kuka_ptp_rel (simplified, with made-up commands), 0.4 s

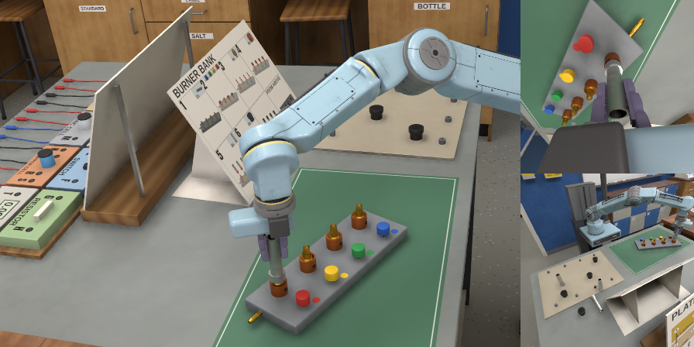R joints -21 61 42 55 -64 91 -86, 596 407 114, 0 0 -100, 91 41 0, 21. Torso joints 519. Base. Camera 261 1320 860, 31 -80 -52, -95 -30 -11

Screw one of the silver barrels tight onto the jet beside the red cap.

PTP_REL {A1 -0.97, A2 -0.11, A3 -1.80, A4 -0.79, A5 1.60, A6 -0.12, A7 11.91}
GRIP(11.6)
